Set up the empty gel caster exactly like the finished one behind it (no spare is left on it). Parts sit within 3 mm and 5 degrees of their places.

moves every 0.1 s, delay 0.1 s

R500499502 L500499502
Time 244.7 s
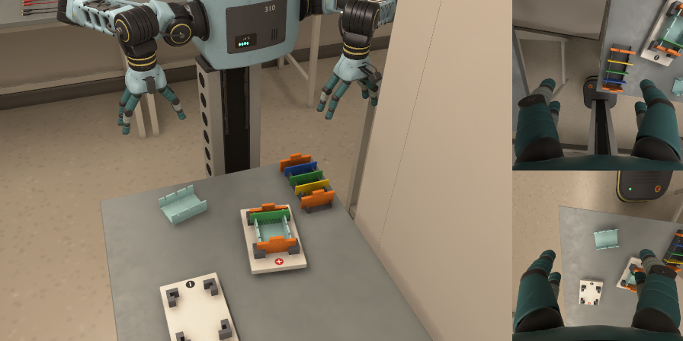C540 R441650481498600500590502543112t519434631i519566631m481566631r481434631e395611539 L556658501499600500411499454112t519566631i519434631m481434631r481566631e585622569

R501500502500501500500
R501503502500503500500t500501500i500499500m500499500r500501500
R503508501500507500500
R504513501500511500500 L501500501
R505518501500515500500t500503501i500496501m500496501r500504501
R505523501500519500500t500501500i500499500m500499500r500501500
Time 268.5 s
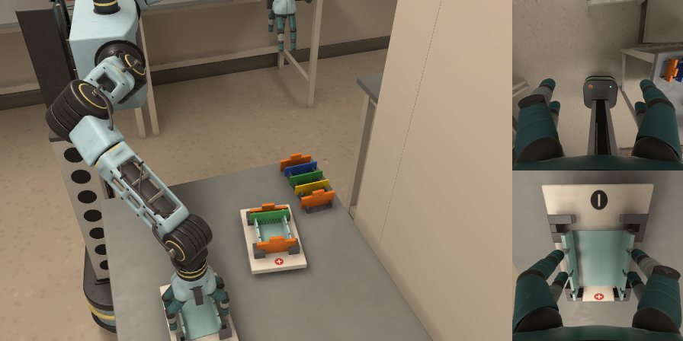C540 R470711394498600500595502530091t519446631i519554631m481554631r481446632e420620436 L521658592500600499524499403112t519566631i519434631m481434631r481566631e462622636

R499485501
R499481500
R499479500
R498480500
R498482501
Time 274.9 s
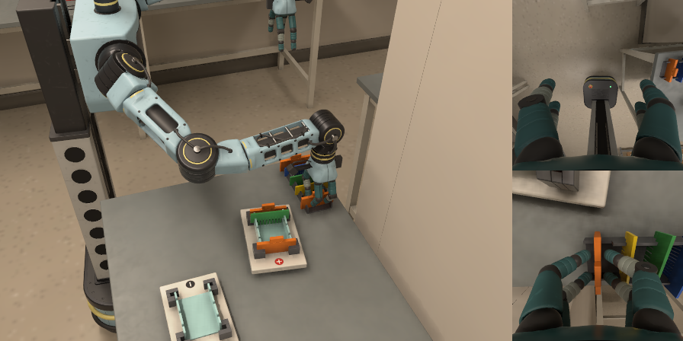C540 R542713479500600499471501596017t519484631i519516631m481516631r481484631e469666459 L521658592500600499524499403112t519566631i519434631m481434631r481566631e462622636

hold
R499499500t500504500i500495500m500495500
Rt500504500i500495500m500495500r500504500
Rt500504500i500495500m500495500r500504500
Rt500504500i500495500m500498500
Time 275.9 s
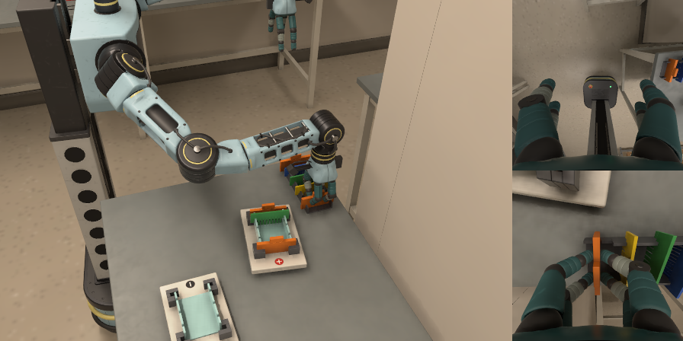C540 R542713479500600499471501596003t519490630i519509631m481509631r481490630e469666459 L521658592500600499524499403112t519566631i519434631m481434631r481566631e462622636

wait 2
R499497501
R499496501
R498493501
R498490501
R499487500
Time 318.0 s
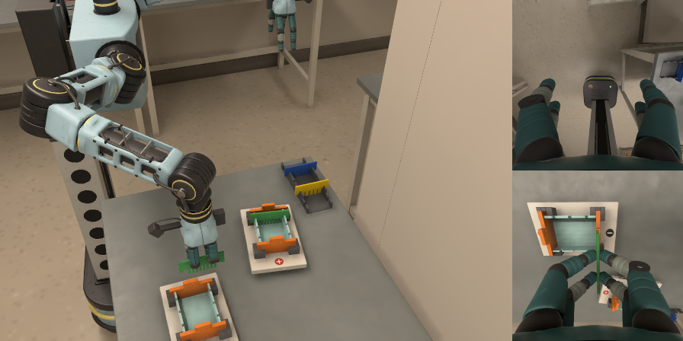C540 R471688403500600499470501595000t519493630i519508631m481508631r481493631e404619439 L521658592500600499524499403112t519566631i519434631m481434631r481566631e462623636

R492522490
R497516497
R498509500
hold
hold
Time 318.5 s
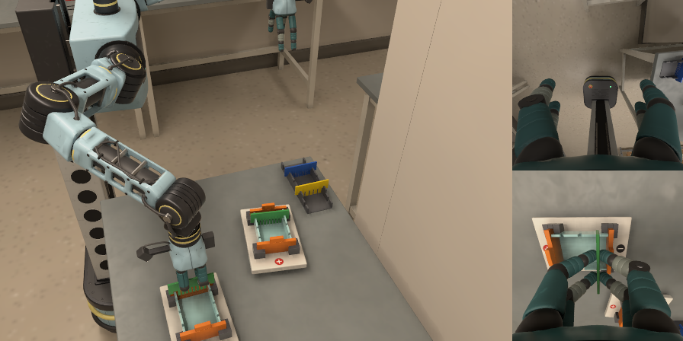C540 R468696399500600499470501595000t519493630i519508631m481508631r481493631e405621438 L521658592500600499524499403112t519566631i519434631m481434631r481566631e462623636

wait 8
R499500501t500508496m500485492
R500501501
R500502501
R500503501
R500504501
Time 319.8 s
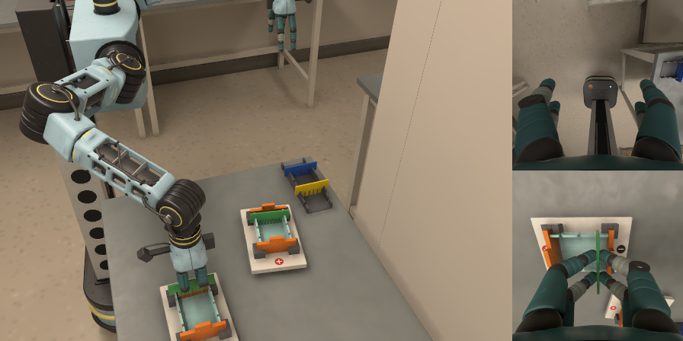C540 R468696399500600499470501595000t519493630i519508631m481508630r481493631e405621438 L521658592500600499524499403112t519566631i519434631m481434631r481566631e462623636

R500504501
R499505501
R499505501
R499505501
R499505501
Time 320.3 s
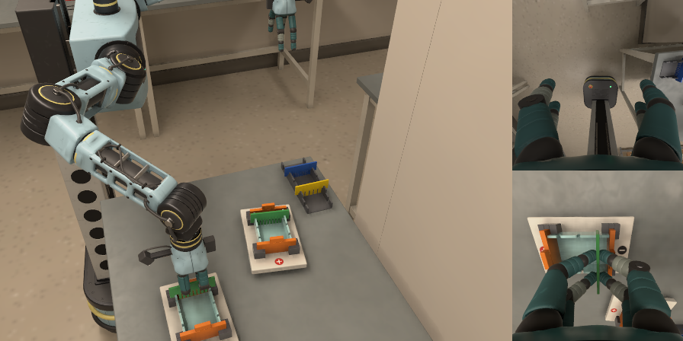C540 R468699399500600499470501595000t519493630i519508631m481508630r481493631e406622438 L521658592500600499524499403112t519566631i519434631m481434631r481566631e462623636

R499504501
R499504501
R499503501
R499503501
R499502501
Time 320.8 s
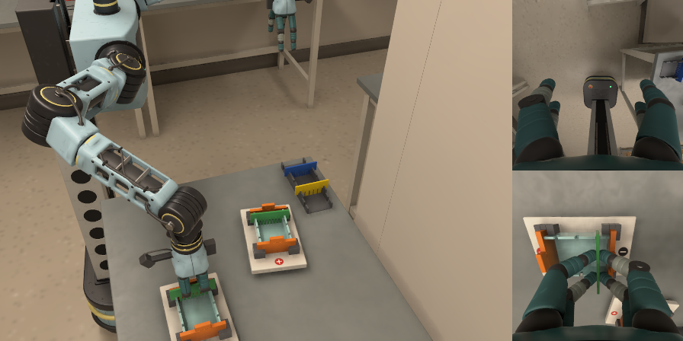C540 R468701400500600499470501595000t519493630i519508631m481508630r481493631e407622438 L521658592500600499524499403112t519566631i519434631m481434631r481566631e462623636

R499502500
R499502500
hold
R498501501
R498501501
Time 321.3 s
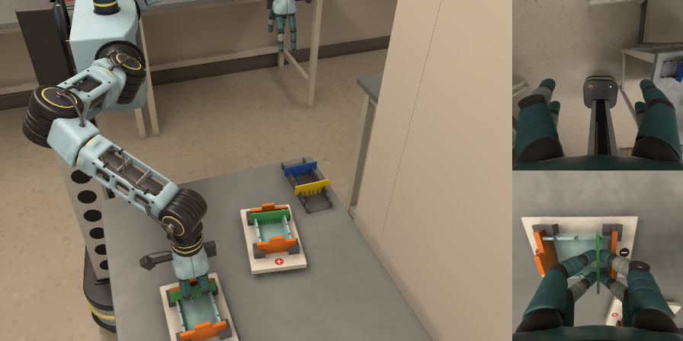C540 R468702399500600499470501595000t519493630i519508631m481508630r481493631e407623437 L521658592500600499524499403112t519566631i519434631m481434631r481566631e462623636

R498501501
R499501501
R500501501
R500501501
hold
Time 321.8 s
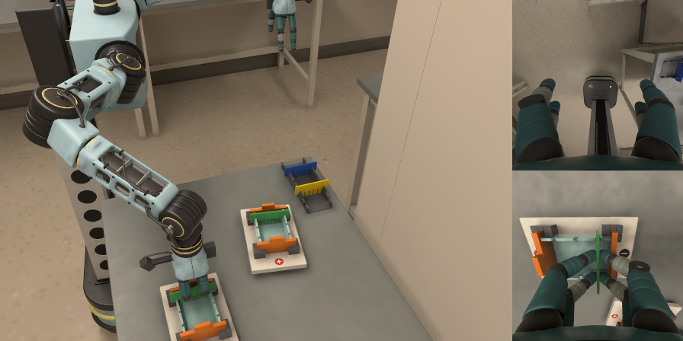C540 R468703399500600499470501595000t519493630i519508631m481508630r481493631e407623437 L521658592500600499524499403112t519566631i519434631m481434631r481566631e462623636

hold
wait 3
R499500501
hold
R499501501
hold
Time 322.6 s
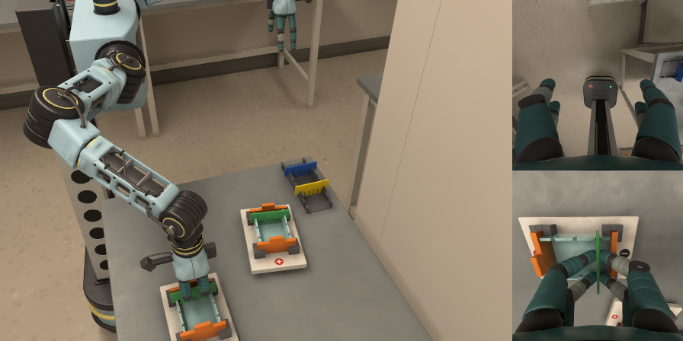C540 R468703400500600499470501595000t519493630i519508631m481508630r481493631e407623437 L521658592500600499524499403112t519566631i519434631m481434631r481566631e462623635

hold
hold
Rt500506498i500488494m500488494r500512494
Rt500502499i500495498m500495498r500505498
R499499500t500499500i500501500m500501500r500499500
Rt500497500i500503500m500503500r500497500
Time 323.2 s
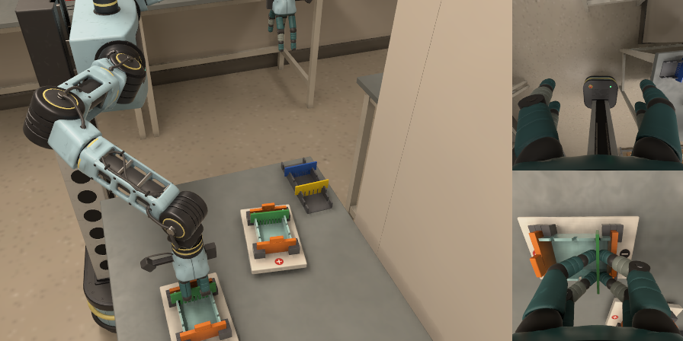C540 R468704400500600499470501595000t519492631i519508631m481509631r481493631e407623437 L521658592500600499524499403112t519566631i519434631m481434631r481566631e462623636

hold
hold
hold
hold
hold
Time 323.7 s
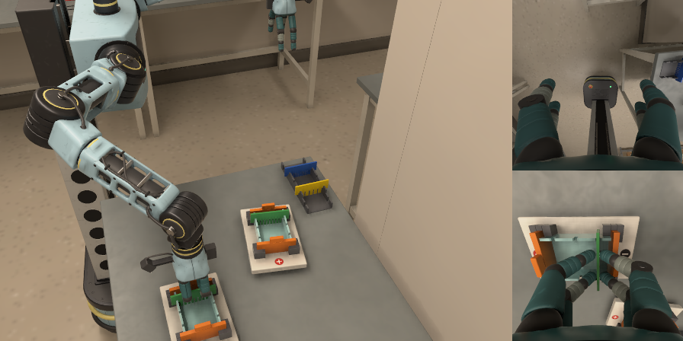C540 R468704399500600499470501595005t519490631i519511631m481511630r481490631e407623437 L521658592500600499524499403112t519566631i519434631m481434631r481566631e462623636

R499498501
R499497501
R499495501
R498494502t500497500i500504500m500503500r500496500
R498491502t500496500m500504500r500495500
R498489501t500495500i500505500m500505500r500494500
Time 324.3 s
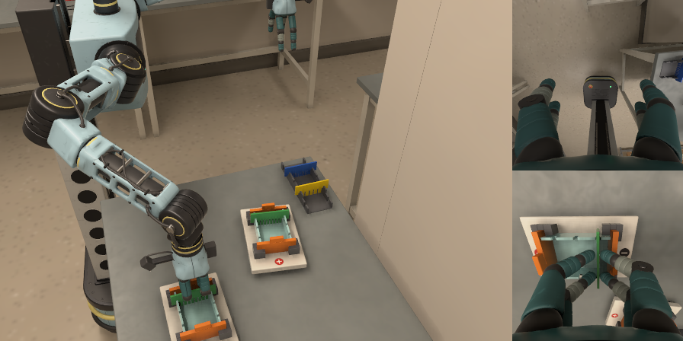C540 R468702400500600498470502595009t519487631i519513631m481513631r481488631e407622437 L521658592500600499524499403112t519566631i519434631m481434631r481566631e462623636

R499487501t500491500i500509500m500509500r500491500
R499487501t500495500i500506500m500506500r500495500
R499487501t500488500i500512500m500512500r500488500
R498489501
R499492500
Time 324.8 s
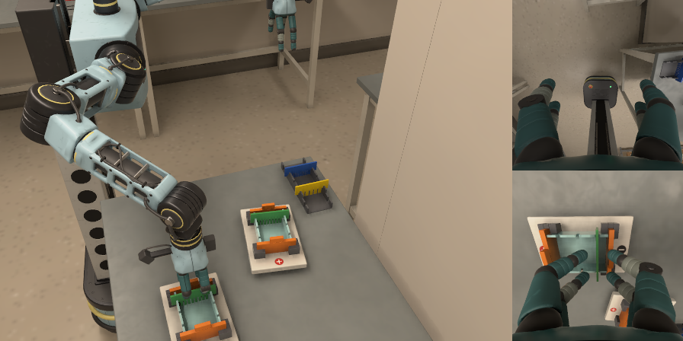C540 R468697400500600498470501595030t519477631i519523631m481523631r481477631e406621438 L521658592500600499524499403112t519566631i519434631m481434631r481566631e462623636

R499495500
hold
hold
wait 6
R499496501t500498500i500502500m500502500r500498500
R499492501t500493500i500507500m500507500r500493500
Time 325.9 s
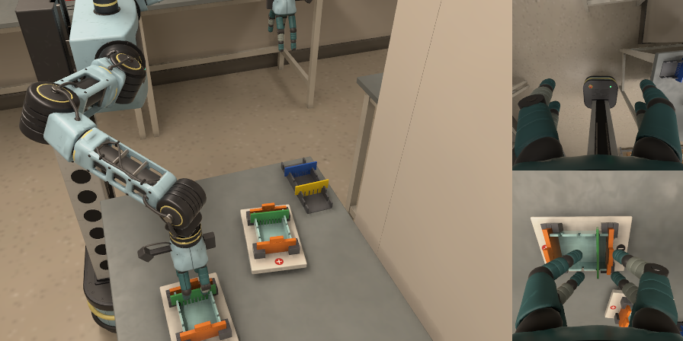C540 R468696400500600499470501595041t519471631i519529631m481528631r481472631e405621438 L521658592500600499524499403112t519566631i519434631m481434631r481566631e462623636

R499485501t500490500i500510500m500510500r500490500
R498477501t500495500i500506500m500506500r500494500
R496468503t500486500i500514500m500515500r500485500
R493461506t500495500i500506500m500506500r500494500
R488460512t500485500i500516500m500516500r500484500
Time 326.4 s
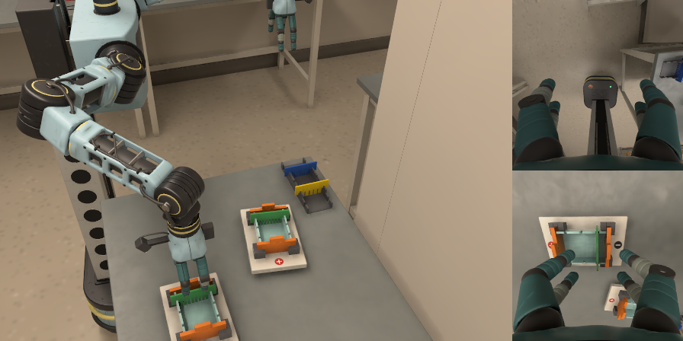C540 R468686400500600498470502595069t519457631i519542631m481542631r481458631e403619440 L521658592500600499524499403112t519566631i519434631m481434631r481566631e462623636

R482462518t500496500i500505500m500505500r500495500
R475468524t500486500i500515500m500515500r500485500
R471473528t500495500i500506500m500505500r500494500
R469478531t500487500i500513500m500513500r500487500e465495519
R469483532t500495500i500506500m500506500r500494500e464507517
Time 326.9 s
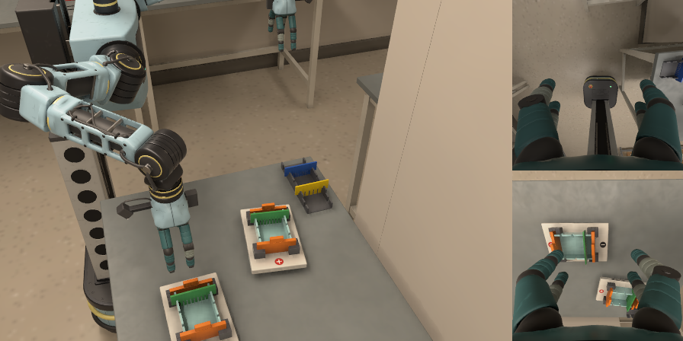C540 R459673409500600497470503595096t519444631i519556631m481556631r481444632e391614447 L521658592500600499524499403112t519566631i519434631m481434631r481566631e462623635

R471488529t500491500i500510500m500510500r500491500e466524511
R475492524r500494500e471542504
R482495518t500495500m500505500e480545499
R488497512e489539497
R493499507
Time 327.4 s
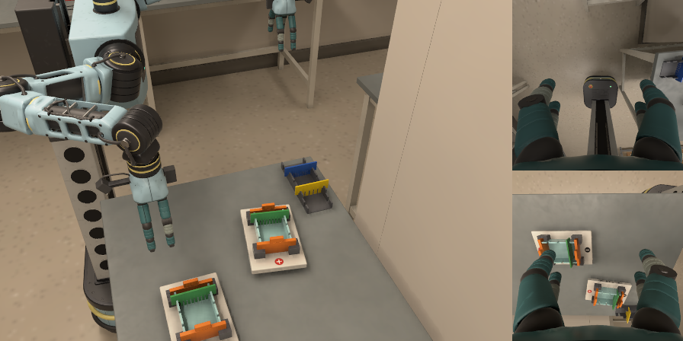C540 R450670418501600498470502595112t519434631i519566631m481566631r481435632e379627449 L521658592500600499524499403112t519566631i519434631m481434631r481566631e462622636

hold
hold
hold
hold
hold
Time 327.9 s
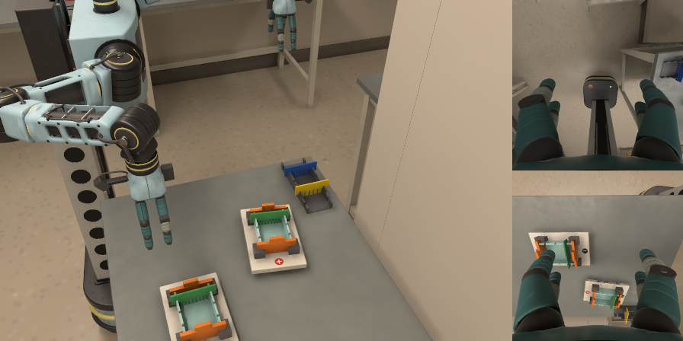C540 R449670419500600498470502595112t519434631i519566631m481566631r481434632e379630449 L521658592500600499524499403112t519566631i519434631m481434631r481566631e462622636

hold
hold
hold
hold
hold
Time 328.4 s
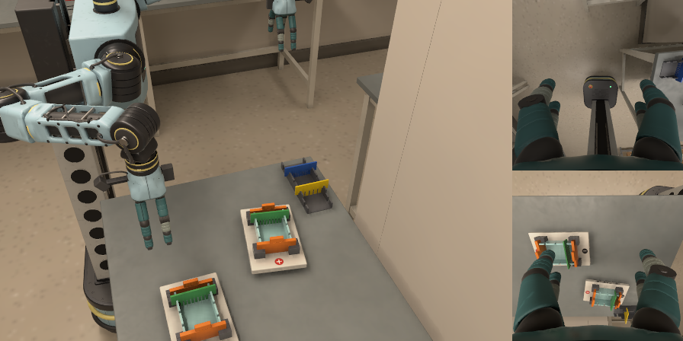C540 R449670419500600499470501595112t519434631i519566631m481566631r481434632e379629449 L521658592500600499524499403112t519566631i519434631m481434631r481566631e462622636

done
